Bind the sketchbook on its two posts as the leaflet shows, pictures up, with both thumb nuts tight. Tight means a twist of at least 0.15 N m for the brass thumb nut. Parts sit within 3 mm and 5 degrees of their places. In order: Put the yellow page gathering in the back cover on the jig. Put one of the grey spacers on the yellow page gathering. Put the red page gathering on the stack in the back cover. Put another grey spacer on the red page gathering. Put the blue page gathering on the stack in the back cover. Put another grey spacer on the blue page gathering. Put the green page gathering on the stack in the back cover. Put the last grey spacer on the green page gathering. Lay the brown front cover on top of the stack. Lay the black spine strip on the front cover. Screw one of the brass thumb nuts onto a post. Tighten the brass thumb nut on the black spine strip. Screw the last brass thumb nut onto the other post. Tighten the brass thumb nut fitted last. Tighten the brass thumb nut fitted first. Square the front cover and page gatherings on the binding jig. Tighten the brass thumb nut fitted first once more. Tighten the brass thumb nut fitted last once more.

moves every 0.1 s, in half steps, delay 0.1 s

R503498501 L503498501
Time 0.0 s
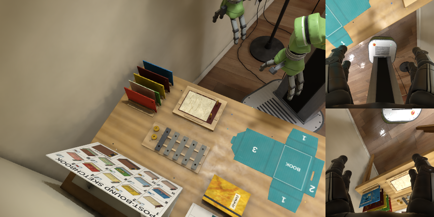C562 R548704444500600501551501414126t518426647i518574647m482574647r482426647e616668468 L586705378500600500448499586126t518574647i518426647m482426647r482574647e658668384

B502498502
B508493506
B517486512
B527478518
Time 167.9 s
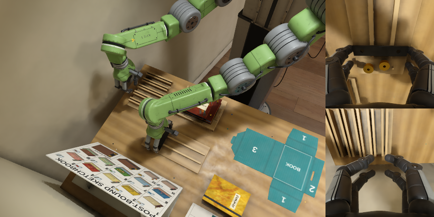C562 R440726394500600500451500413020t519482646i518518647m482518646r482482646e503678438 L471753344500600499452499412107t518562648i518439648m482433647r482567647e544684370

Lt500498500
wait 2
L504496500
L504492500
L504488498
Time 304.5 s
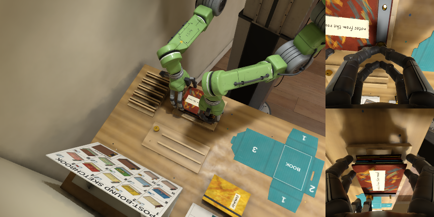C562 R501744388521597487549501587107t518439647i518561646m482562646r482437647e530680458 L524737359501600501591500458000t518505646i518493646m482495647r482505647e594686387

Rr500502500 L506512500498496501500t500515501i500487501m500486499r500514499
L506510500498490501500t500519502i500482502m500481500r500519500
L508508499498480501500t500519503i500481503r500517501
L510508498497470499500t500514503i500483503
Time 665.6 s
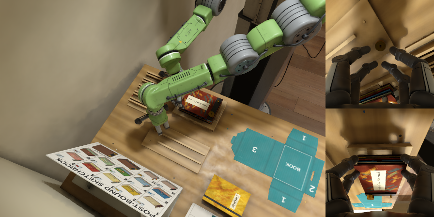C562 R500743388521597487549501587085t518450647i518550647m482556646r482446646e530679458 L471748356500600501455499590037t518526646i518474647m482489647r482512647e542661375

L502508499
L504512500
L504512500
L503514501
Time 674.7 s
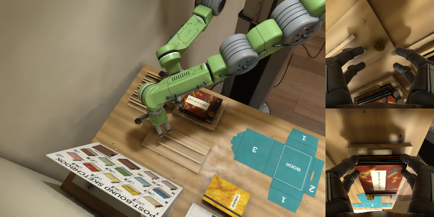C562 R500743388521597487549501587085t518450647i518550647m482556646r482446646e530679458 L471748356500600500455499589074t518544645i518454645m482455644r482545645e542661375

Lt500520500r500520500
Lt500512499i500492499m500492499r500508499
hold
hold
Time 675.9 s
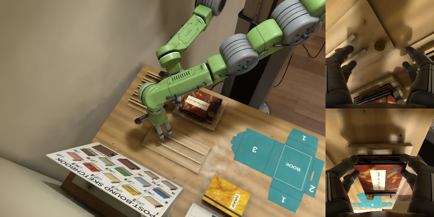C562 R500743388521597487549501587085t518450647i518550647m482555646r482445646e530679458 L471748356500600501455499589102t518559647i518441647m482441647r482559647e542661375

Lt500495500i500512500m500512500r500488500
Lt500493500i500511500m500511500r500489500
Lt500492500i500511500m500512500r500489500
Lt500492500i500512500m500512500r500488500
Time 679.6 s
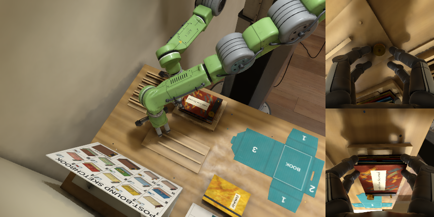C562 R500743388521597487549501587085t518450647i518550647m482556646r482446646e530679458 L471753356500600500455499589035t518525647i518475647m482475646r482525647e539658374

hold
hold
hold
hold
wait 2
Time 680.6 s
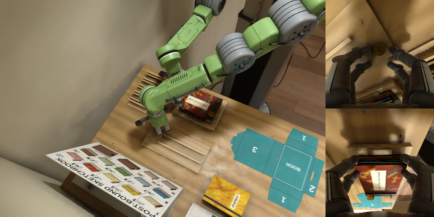C562 R500743388521597487549501587085t518450647i518550647m482556646r482446646e530679458 L471753356500600500455499589035t518525647i518474647m482475646r482525647e539658374

hold
hold
Lt500495500i500505500m500504500r500495500
hold
Lt500495500i500505500m500504500r500495500
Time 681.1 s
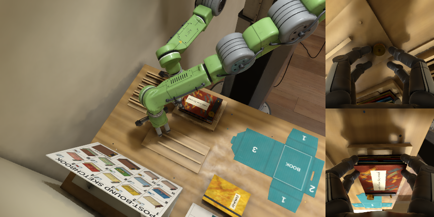C562 R500743388521597487549501587085t518450647i518550647m482556646r482446646e530679458 L471753356500600500455499589030t518523647i518476647m482477646r482523647e539658374

Lt500495500i500505500m500504500r500495500
Lt500495500i500505500m500504500r500495500
Lt500495500i500505500m500504500r500495500
Lt500494500i500505500m500504501r500495500
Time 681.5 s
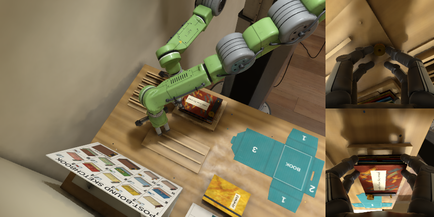C562 R500743388521597487549501587085t518450647i518550647m482556646r482446646e530679458 L471753356499600500455499589020t518517647i518481647m482482646r482517647e539658374

Lt500494500i500506500m500504501r500495500
Lt500493499i500506499m500505500r500495500
Lt500492499i500507499m500506500r500495500
Lt500492499i500508499m500506500r500495500
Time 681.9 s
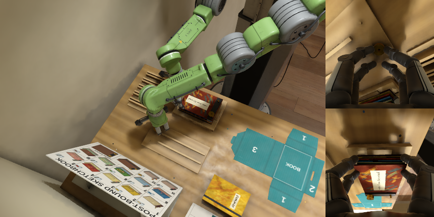C562 R500743388521597487549501587085t518450647i518550647m482555646r482446646e530679458 L470752356499600500455499589016t518514648i518482648m482487647r482511647e539659374

Lt500497499i500503499m500506500r500495500
Lm500506500r500495500
L507514497t501492497i500509497m500506497r500495497
Lt500487495i500517494m500513493r500487493
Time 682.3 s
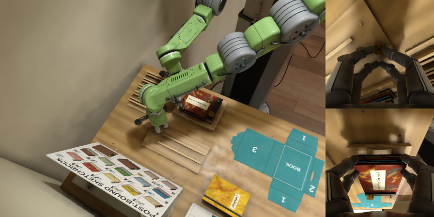C562 R500743388521597487549501587085t518450647i518550647m482555646r482445646e530679458 L470751356498600500455499589012t518511647i518483646m482493647r482506647e539659374

Lt500483493i500524490m500520488r500480488
Lt500485493i500523490m500520489
hold
Lt500505504i500496504m500500501r500501502
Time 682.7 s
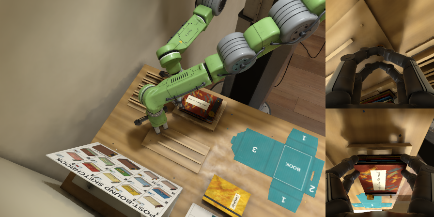C562 R500743388521597487549501587085t518450647i518550647m482556646r482446646e530679458 L470751356498600500455499589000t518501642i518492642m482495645r482503644e539659374

Lt500503504i500497504m500501501
hold
Li500501502
Li500503501
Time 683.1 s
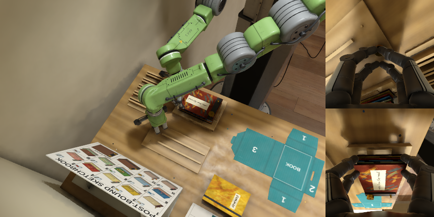C562 R500743388521597487549501587085t518450647i518550647m482555646r482446646e530679458 L469751356498600500455499590000t518503645i518488646m482493647r482507647e539658374

Lr500497499
Lt500506501m500497499r500503499
Lt500512501i500496500m500491499r500508499
Lt500517501i500489501m500486500r500514500
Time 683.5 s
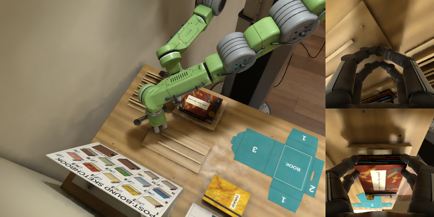C562 R500743388521597487549501587085t518450647i518550647m482556646r482446646e530679458 L469751356498600499455499590001t518506646i518490646m482492647r482508647e539658374

Lt500519501i500485501m500484500r500516500
Lt500512501i500488501
Lt500504500i500494500
hold
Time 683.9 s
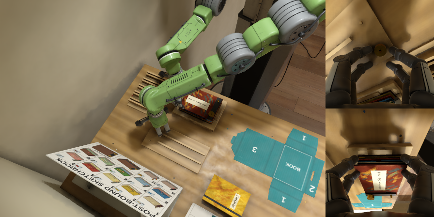C562 R500744388521597487549501587085t518450647i518550647m482556646r482447646e530679458 L471753356499600500455499589033t518525646i518476646m482477646r482524646e539659374

L504498500
L504496500
hold
hold
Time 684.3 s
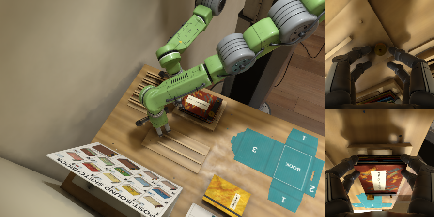C562 R500743388521597487549501587085t518450647i518550647m482556646r482446646e530679458 L471753356500600500455499589034t518525646i518475646m482475646r482525646e539659374

L500498500
hold
hold
hold
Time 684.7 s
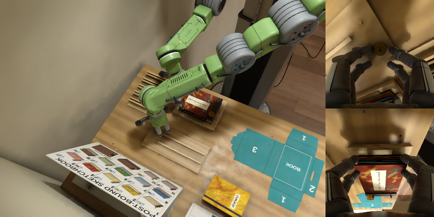C562 R500743388521597487549501587085t518450647i518550647m482556646r482446646e530679458 L471753356500600500455499589034t518525646i518475646m482475646r482525646e539659374

hold
hold
hold
hold
Lt500496500i500504500m500505500r500495500
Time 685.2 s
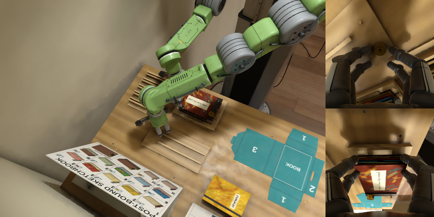C562 R500743388521597487549501587085t518450647i518550647m482556646r482446646e530679458 L471753356500600500455499589034t518525646i518475646m482475646r482525646e539659374

hold
Lt500496500i500504500
Lt500496500i500504500m500505500r500495500
Lt500496500i500504500
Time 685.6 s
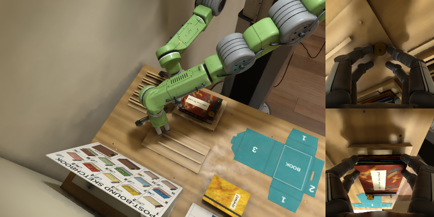C562 R500743388521597487549501587085t518450647i518550647m482556646r482446646e530679458 L471753356500600500455499589026t518521646i518479646m482480646r482520646e539659374

Lt500496500i500504500m500505500r500495500
Lt500496500i500504500m500505500r500495500
Lt500496500i500504500m500505500r500495500
Lt500495500i500505500m500505500r500495500
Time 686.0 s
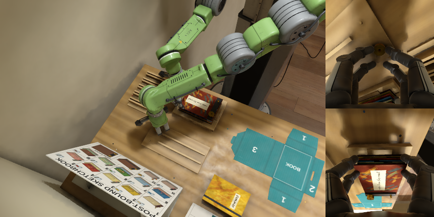C562 R500743388521597487549501587085t518450647i518550647m482556646r482446646e530679458 L471753356499600500455499590020t518517647i518481647m482486646r482515646e539659374

Lt500495500m500505500r500495500
Lt500494500i500506500m500505500r500495500
Lt500493499i500506499m500505500r500495500
Lt500493499i500507499m500505500r500495500
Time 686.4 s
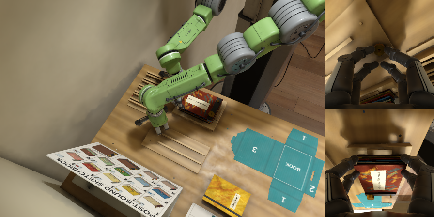C562 R500743388521597487549501587085t518450647i518550647m482555646r482446646e530679458 L470752356499600500455499590016t518515648i518482647m482491647r482509647e539659374

Lt500493499i500507499r500496500
Lt500495500i500502500
Lt500498500i500499500
Lt500497498i500506498m500507497r500493497
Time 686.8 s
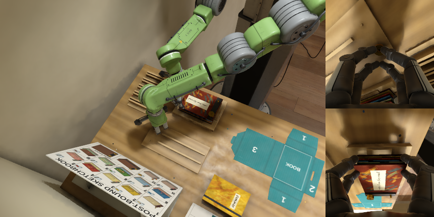C562 R500743388521597487549501587085t518450647i518550647m482555646r482446646e530679458 L470751356498600500455499590006t518508647i518486647m482493647r482507648e539659374

Lt500494497i500511497m500511495r500489495
hold
hold
Li500509497
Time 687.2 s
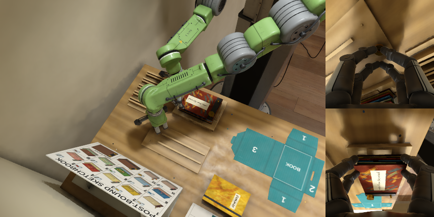C562 R500743388521597487549501587085t518450647i518550647m482555646r482446646e530679458 L470751356498600500455499589005t518508646i518487646m482495647r482505647e539659374

hold
hold
hold
hold
hold
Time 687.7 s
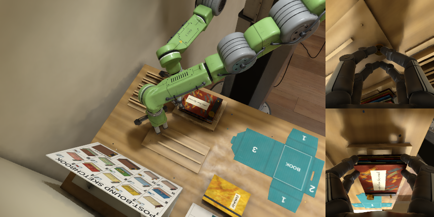C562 R500743388521597487549501587085t518450647i518550647m482556646r482446646e530679458 L470751356498600500455499590005t518508646i518487646m482495647r482505647e539659374

hold
hold
hold
hold
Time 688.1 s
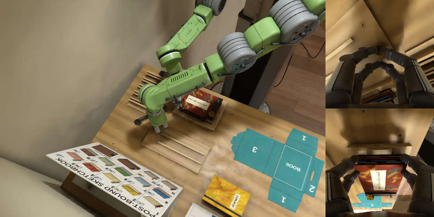C562 R500743388521597487549501587085t518450647i518550647m482556646r482446646e530679458 L470751356498600500455499590005t518508646i518487646m482495647r482505647e539659374

hold
hold
hold
hold
hold
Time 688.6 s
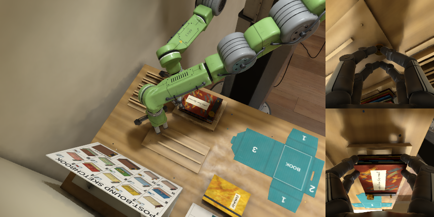C562 R500743388521597487549501587085t518450647i518550647m482555646r482446646e530679458 L470751356498600500455499590005t518508646i518487646m482495647r482505647e539659374

hold
hold
hold
hold
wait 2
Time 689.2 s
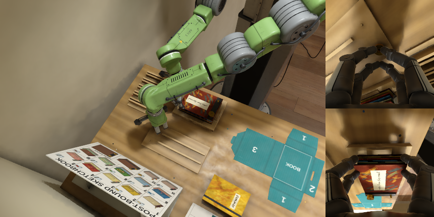C562 R500743388521597487549501587085t518450647i518550647m482556646r482446646e530679458 L470751356498600500455499590005t518508646i518487646m482495647r482505647e539659374

hold
hold
hold
hold
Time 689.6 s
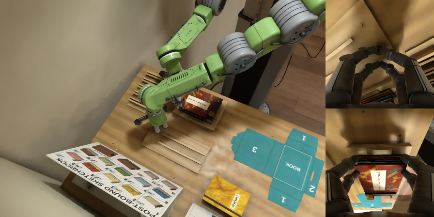C562 R500743388521597487549501587085t518450647i518550647m482556646r482446646e530679458 L470751356498600500455499590005t518508646i518487646m482495647r482505647e539659374

hold
hold
hold
hold
hold
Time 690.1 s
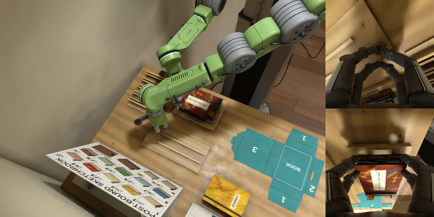C562 R500743388521597487549501587085t518450647i518550647m482556646r482446646e530679458 L470751356498600500455499590005t518508646i518487646m482495647r482505647e539659374

hold
hold
hold
hold
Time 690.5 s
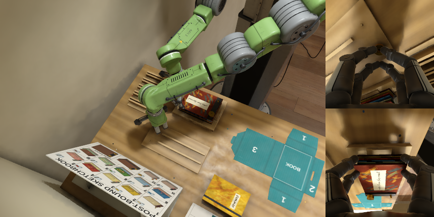C562 R500743388521597487549501587085t518450647i518550647m482556646r482446646e530679458 L470751356498600500455499590005t518508646i518487646m482495647r482505647e539659374

hold
hold
hold
hold
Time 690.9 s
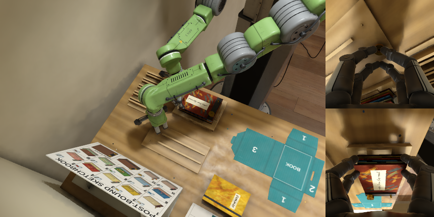C562 R500743388521597487549501587085t518450647i518550647m482556646r482446646e530679458 L470751356498600500455499590005t518508646i518487646m482495647r482505647e539659374

hold
hold
hold
hold
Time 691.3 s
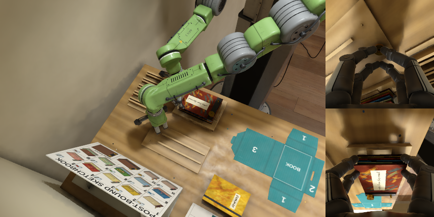C562 R500743388521597487549501587085t518450647i518550647m482556646r482446646e530679458 L470751356498600500455499590005t518508646i518487646m482495647r482505647e539659374

hold
hold
hold
hold
hold
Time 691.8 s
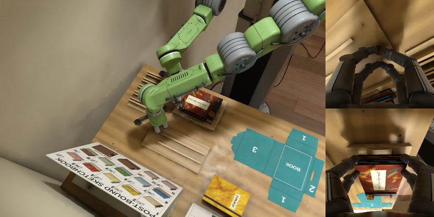C562 R500743388521597487549501587085t518450647i518550647m482555646r482446646e530679458 L470751356498600500455499590005t518508646i518487646m482495647r482505647e539659374

hold
hold
hold
hold
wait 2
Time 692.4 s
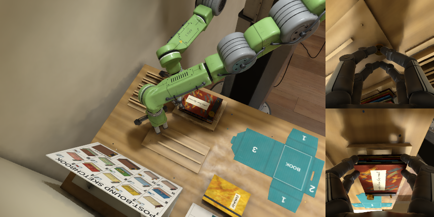C562 R500743388521597487549501587085t518450647i518550647m482556646r482446646e530679458 L470751356498600500455499590005t518508646i518487646m482495647r482505647e539659374

hold
hold
hold
hold
hold
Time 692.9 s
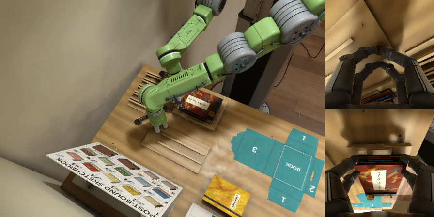C562 R500743388521597487549501587085t518450647i518550647m482556646r482446646e530679458 L470751356498600500455499590005t518508646i518487646m482495647r482505647e539659374

hold
Lt500500499i500502499m500501499r500499499
Lt500502500i500498500m500498500r500502500
hold
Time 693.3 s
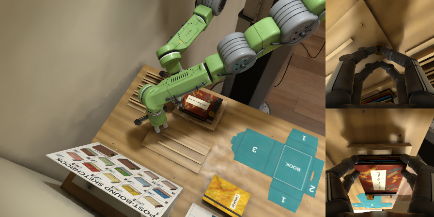C562 R500743388521597487549501587085t518450647i518550647m482556646r482446646e530679458 L470751356498600500455499590007t518509646i518486646m482494647r482506647e539659374

Lt501503500i500498500m500498500r500502500
Li500498500m500498500r500502500
Lt500503500i500497500
Lt500504500i500497501m500498500r500502500
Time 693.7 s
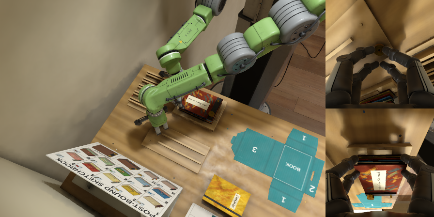C562 R500743388521597487549501587085t518450647i518550647m482556646r482446646e530679458 L470752356498600500455499590014t519512645i518482646m482492647r482509647e539659374

Lt500505501i500496501m500498500r500502500
Lt500506502i500497501
Lt500506502i500497501m500498500r500502500
Li500497500
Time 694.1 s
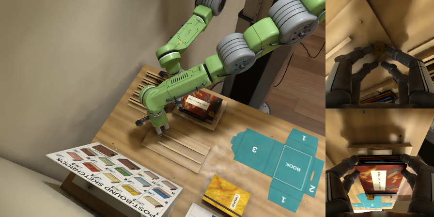C562 R500743388521597487549501587085t518450647i518550647m482556646r482447646e530679458 L471753356499600501455499590025t519519646i518478647m482490647r482511647e539659374

Lt500504500m500498500r500502500
hold
Lm500498500r500502500
Lt500501500m500498500
Lm500498500r500502500
hold
